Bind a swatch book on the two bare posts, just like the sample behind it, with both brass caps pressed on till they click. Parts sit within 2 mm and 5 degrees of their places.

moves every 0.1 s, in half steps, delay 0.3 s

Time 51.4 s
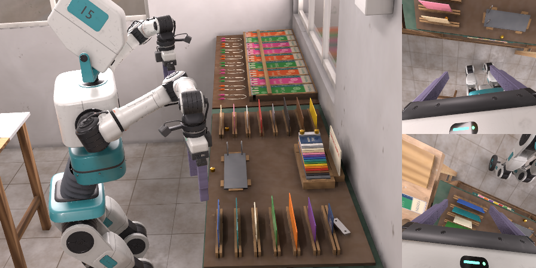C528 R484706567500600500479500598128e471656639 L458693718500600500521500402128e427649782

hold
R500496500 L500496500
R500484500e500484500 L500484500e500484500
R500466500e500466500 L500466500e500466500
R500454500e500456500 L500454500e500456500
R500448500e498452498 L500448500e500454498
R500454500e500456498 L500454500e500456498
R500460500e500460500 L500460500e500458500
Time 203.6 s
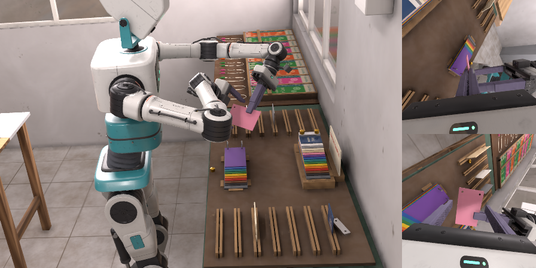C528 R520712699547571552548430553100e500668590 L532712698452571448452430447002e497669767

R502500502
R508508506
R514516512
R514518512
R510514510
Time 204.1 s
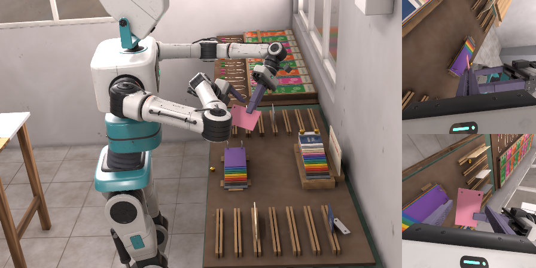C528 R521712699548571552548430552100e500668590 L532712698452571448452429448002e497669767

R504508506502500498500
hold
hold
R500500498500500500469
hold
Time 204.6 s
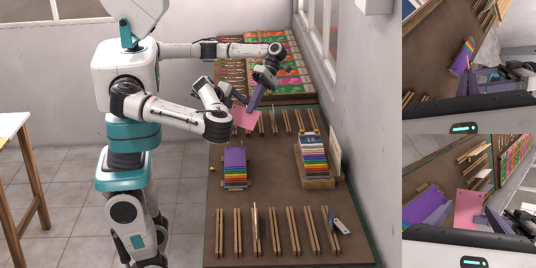C528 R523716702548570552547429552100e500671592 L532712698452571448452429448002e497669767

R500500500
hold
hold
hold
hold
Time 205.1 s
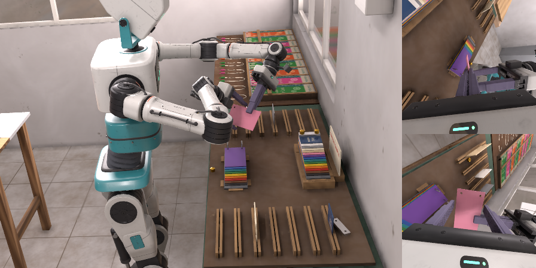C528 R523716702548570553547429552080e500671592 L532712698452571448452429448002e497669767

hold
L500500500500500500520
hold
hold
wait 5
L510484510
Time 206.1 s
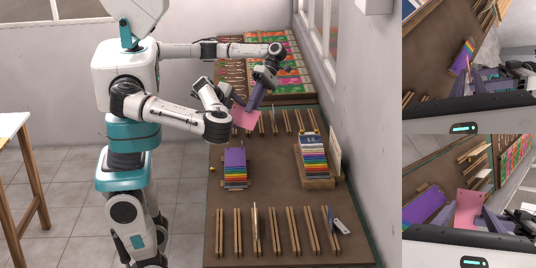C528 R523716702548570553547429552079e500671592 L532712698452571448452429448022e497669767

R500500500500502502500 L519470525
R500504494498506506500 L519470533502504496500
R498512488496512510500 L509478540504508492500
R495518482493518516500 L490498550506516486500
R493524480491524522500 L474516557509522480500
R493524478489526524500 L466524561509524478500e476496561
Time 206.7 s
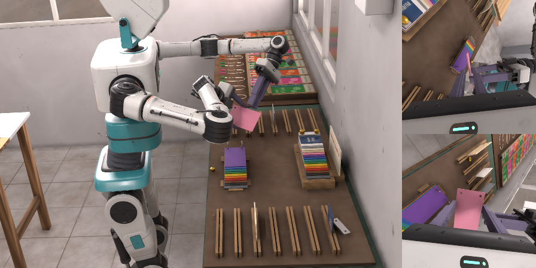C528 R523717701547572550551431551079e501671592 L535706703453572449450431448022e498666766

R495524476489526524500 L466524563509526478500
R493524476491526524500 L466524561509526476500
R493526476491526524500 L466526561509526476500
R491526476489526524500 L466524563511528478500
R491524476489526524500 L466522563511528478500
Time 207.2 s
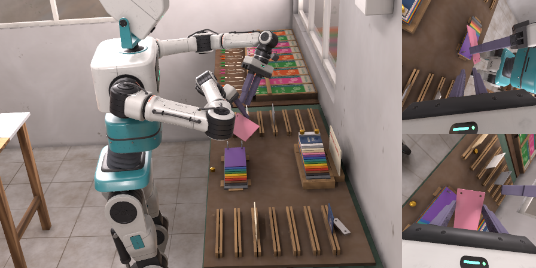C528 R522723695540585533575449542079e502671598 L527711720459584465427447457022e492664780

R491524476491526524500 L468524561509526478500
R491524478491526524500 L468524561509526478500
R491524478489526524500 L468522561511526476500e448492550
R491522478489526522500 L468522561511526476500e442490550
R491520478491526522500 L468520561509526478500
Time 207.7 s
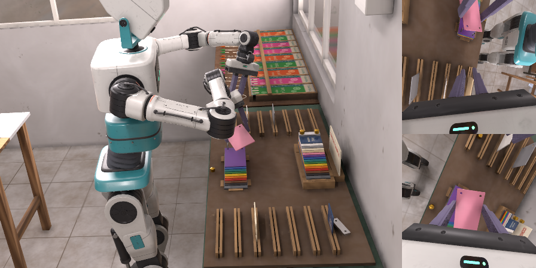C528 R519731688525596516593472524079e503672602 L518718737473595483408469474022e480665795

R491520478491524522500 L468522559509526478500
R493518482493520518500 L472524553509524480500
R492512488496516514500 L478526545507520484500
R496508492496510508500 L485526528504512490500
R498504496498504504500 L494526514502506494500
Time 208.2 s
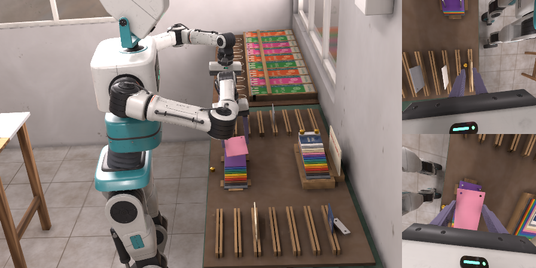C528 R517737682506600503600494502079e504674605 L509724753493600496400493497022e463664809

L498518506
L500508500
hold
hold
hold
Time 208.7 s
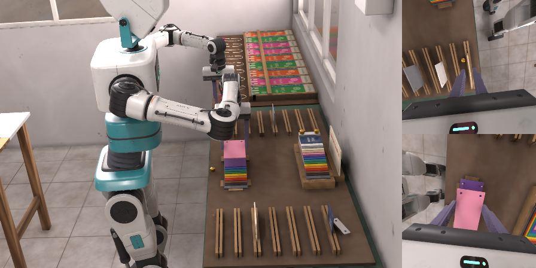C528 R516738680500600500600500495079e503675606 L506730759501600500400501506022e453664813

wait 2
R502502508 L498510492
R501502518 L496524486
R501504526 L498540488
R503504528 L500548492
R503504520 L498540496
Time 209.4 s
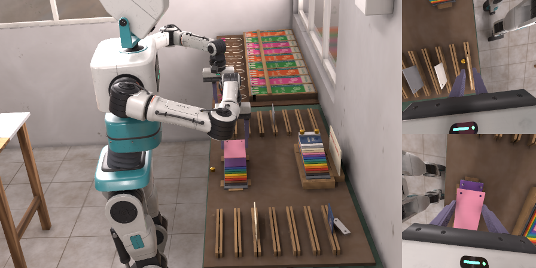C528 R516738681500600501600500495079e504676606 L506732758500600500400500505022e454665813

R502506510 L498524498500500500500
R500510502500502500500 L500510500
R500512500
R500510500
R500508500
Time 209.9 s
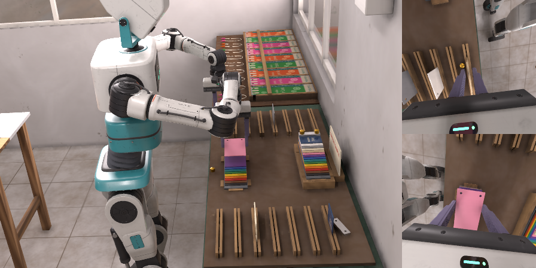C528 R516740686500600500600500495079e504676612 L505742756500600500400500505022e455668812

hold
hold
hold
R500516500
R500530500
R500530500
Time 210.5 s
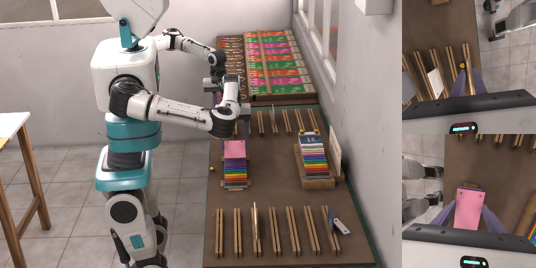C528 R516742686500600500600500494079e504677612 L506742756500600500400500505022e455668812

R500522500
R500512500
R500504500
hold
R500500500500500500521 L500500500500500500478
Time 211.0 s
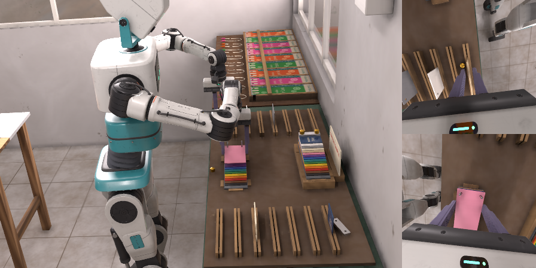C528 R516748686500600500600500494079e503680612 L506742756500600500400500505022e455668812

hold
hold
hold
hold
hold
hold
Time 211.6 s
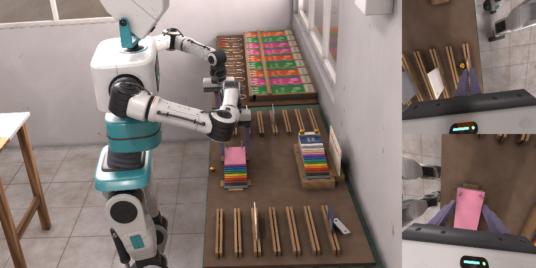C528 R516748686500600500600500494095e503680612 L506742756500600500400500505002e455668812

hold
R500482500 L500484500
R500462500500498500500 L500466500
R502442500500496496500 L500438500
R502432502502492492500 L500416498
R502444506506484486500 L502414494500498502500
R504460508509478480500 L504426488500494506500e526472491
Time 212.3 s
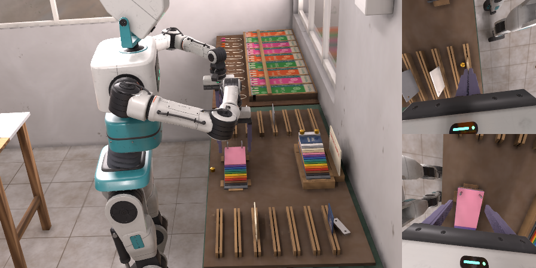C528 R516744687500600500600500495100e504678612 L506738756500600500400500505002e455667812

R506470508509474478500 L511448472496488512500e543480479
R504472510509474478500 L520470455493482518500
R506472510509474476500 L524488443491476522500
R504474510509474476500 L526496439491474524500
R502472510509474476500 L526498437491474524500
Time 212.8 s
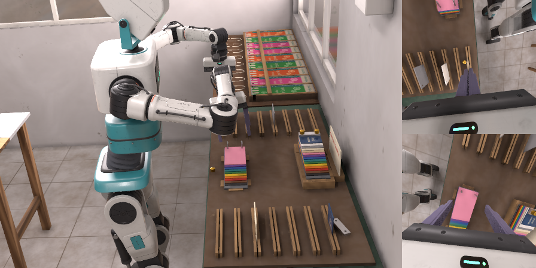C528 R517731688515599508598484511100e505672608 L507718753496600498400496500002e461661810

R502470512509474476500 L526498435491474522500
R504470512509474478500 L526496435491474522500
R502470512509474478500 L528494435489474522500
R502470510511474476500 L528494435489474522500
R502470510511474476500 L528494437491474524500
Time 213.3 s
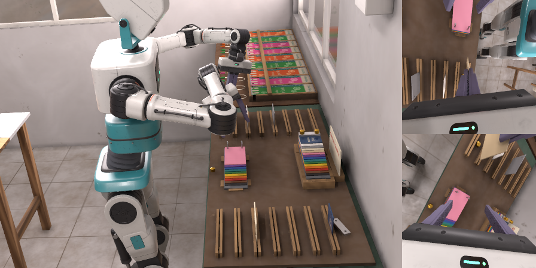C528 R518722691533591523586461532100e504669602 L514715736475596486406473478002e478663798

R500470512509474476500 L528494435491472524500
R500472512509474476500e487492470 L530494435489472522500
R502476512509476480500 L530494435489474522500
R504482512507480484500 L528494435491474522500
R508498512504488490500 L528496439491474520500
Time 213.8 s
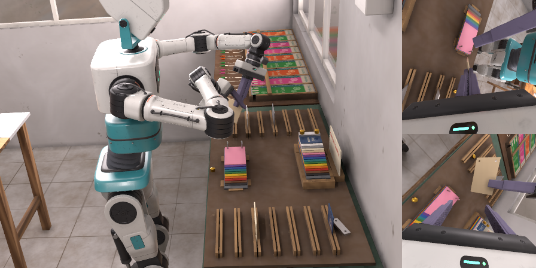C528 R518714694545579541564439547100e502667593 L522714718459586469424450459002e490666783

R510510514502496496500 L528494445491478518500
R510512512 L519496461494484514500
R506508506 L511498478498490508500
R504504504 L504498492
hold
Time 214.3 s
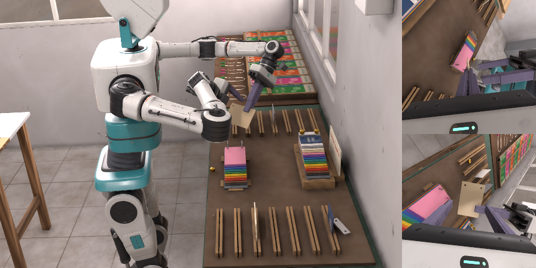C528 R520711698548571552548430552100e500668589 L531712701452573451447432449002e496669769

R500500500 L500500500
hold
hold
hold
R506510506
R512518512
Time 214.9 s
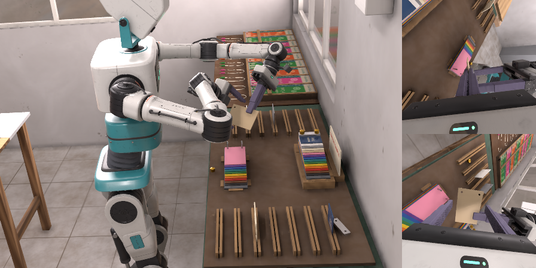C528 R521712699548571552548430552100e500669590 L532712698452571448452430448002e497669766

R512518514500498498500
R510514510
R504508504
hold
hold
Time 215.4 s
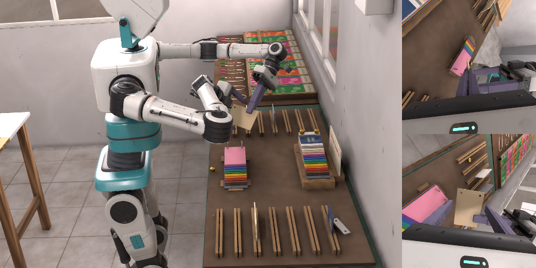C528 R523716702548571552547429553100e500670592 L532712698452571448452430448002e497669766

R500500500502500500469
hold
hold
hold
hold
hold
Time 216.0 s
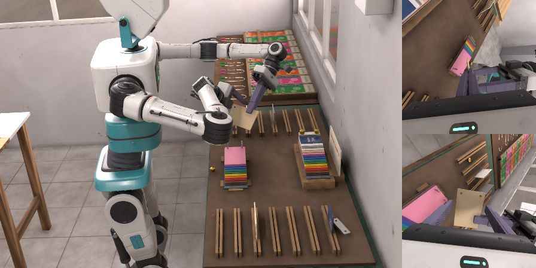C528 R523716702548570553547429552100e500671592 L532712698452571448452430448002e497669766

hold
hold
L500500500500500500520
hold
hold
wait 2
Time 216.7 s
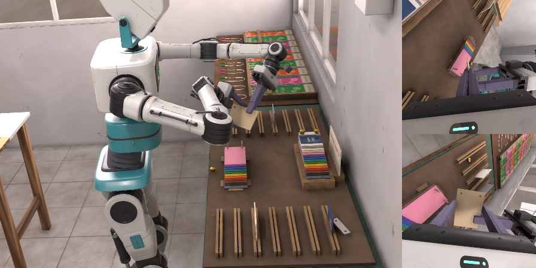C528 R523716702548570553547429552079e500671592 L532712698452571448452430448003e497669766

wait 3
L512484512
R500500498498502502500 L521468523
R500506494498506506500 L521468529500502496500
R498512490496512510500 L517476533500508492500
R495518484493518516500 L507490534502514486500e500474512
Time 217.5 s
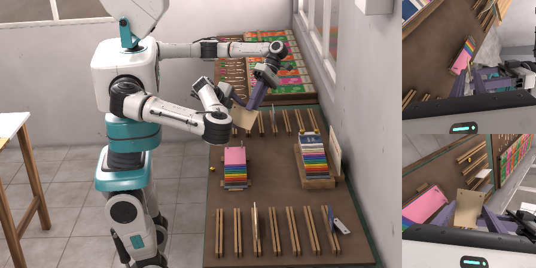C528 R523716702548570552547429552079e500672592 L534709700452571448452430448022e497669766

R495522478491524522500 L495502534505520478500e495484528
R493524476491526524500 L491510536507524474500e487494536
R493524476489526524500 L493512536505524474500e485494538
R493526476489526524500 L493510536505524474500
R493526476491526524500 L493510536507524474500
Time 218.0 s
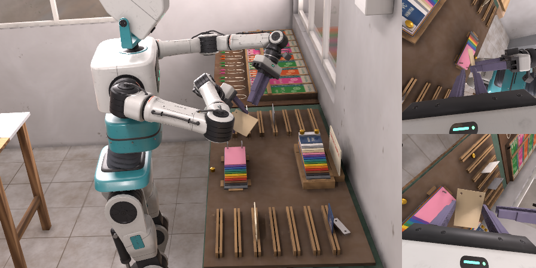C528 R522721697544580540565440546079e502671595 L535706709456578456437438453022e497663768

R491524476491526524500 L493510536507524472500
R491524476489526524500 L493510536505526472500
R491524478489526524500 L493510536505526474500
R491524478491526524500 L495510534505524474500
R491524476491526524500 L495508534507524474500
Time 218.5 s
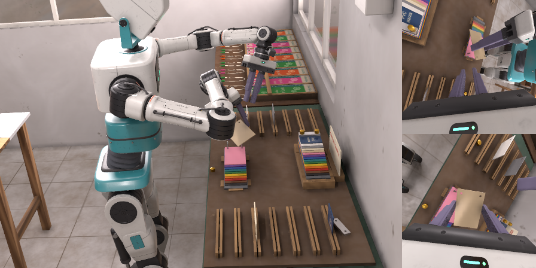C528 R520728691532592522587462532079e503672600 L533709719470591470414461468022e493661779

R491522476491526524500 L493508534507524474500
R491520478489526522500 L493508536505524474500
R491520480489524522500 L495508534505524474500
R493518484493520518500 L495508534505524474500
R494514486496516514500 L495506534505524474540
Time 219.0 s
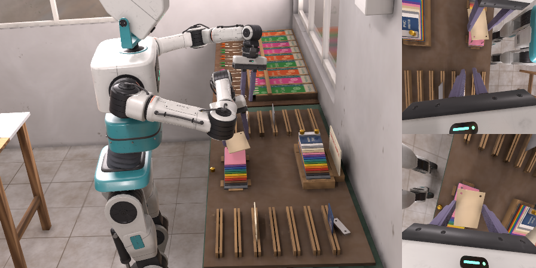C528 R518734684513599507598486510079e504674604 L531712728489597481402487489022e485661790

R496508492496510508500 L495506532507524474540
R498502496498504504500 L495506532507524474540
R498500498 L495506532505524476540
L495506532505524476540
L495504526505520480540
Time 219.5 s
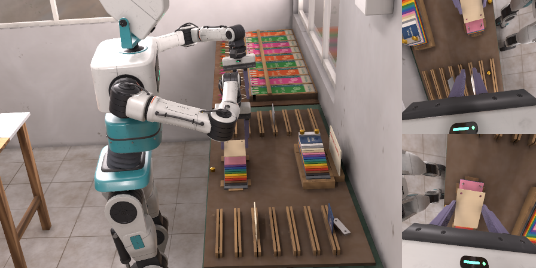C528 R516738680500600500600500495079e503676606 L530714738511599487402512513022e475662801

L497502518502514486538
L500502508500506492500
L500502502500502498500e494492504
hold
hold
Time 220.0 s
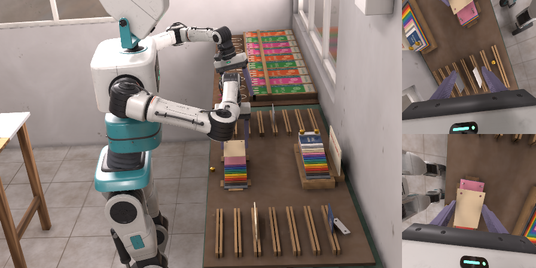C528 R516738680500600500600500495079e503676606 L529715745527596487409529531089e463663809

L500500500
hold
R500500502
R500502508
R501502516
R501502524
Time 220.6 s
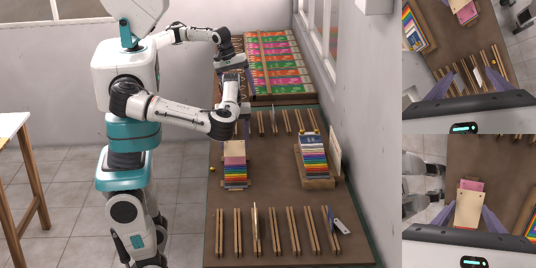C528 R516738680500600500600500495079e503676606 L529715745527596487410529531100e462662810

R501504530
R501504522
R502506510
R500510504
R500512502
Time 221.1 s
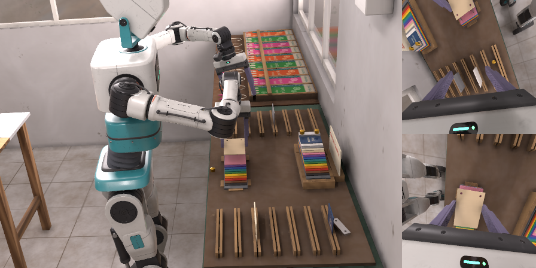C528 R516739686500600500600500495079e504676611 L529715745527596487410529531100e462662810

R500510500
R500508500
R500504500
hold
hold
